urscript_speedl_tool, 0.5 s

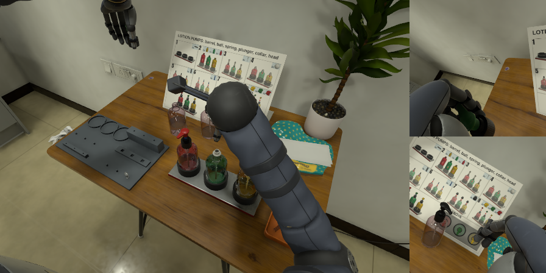R 43 378 406, -12 96 23, 42 -17 89, 72, tips 15 3 125, 24 90 126, 7 90 125, -10 40 66, -22 39 60. L -208 272 637, -1 100 0, 39 0 -92, 21, tips 15 -28 125, 21 -66 125, 4 -62 125, -12 -59 122, -27 -62 109. Base. Camera 604, -1 72 69, 100 1 0

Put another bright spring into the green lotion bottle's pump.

speedl(in_tool([-0.003, -0.010, 0.020, -0.53, 0.38, 0.99]), a=5) # right
rq_move(63) # right
set_thumb([0.000, 0.000, 0.000]) # right
set_index([0.000, 0.000, 0.000]) # right
set_middle([0.000, 0.000, 0.000]) # right
set_ring([0.000, 0.000, 0.000]) # right
set_little([0.000, 0.000, 0.000]) # right
speedl(in_tool([0.048, 0.143, 0.038, 0.00, 0.00, 0.15]), a=5) # left
rq_move(239) # left
set_thumb([0.000, -0.002, -0.001]) # left
set_index([0.000, 0.000, 0.000]) # left
set_middle([0.001, -0.002, 0.001]) # left
set_ring([0.000, 0.000, 0.000]) # left
set_little([0.000, 0.000, 0.000]) # left
set_base([0.000, 0.000, 0.000])
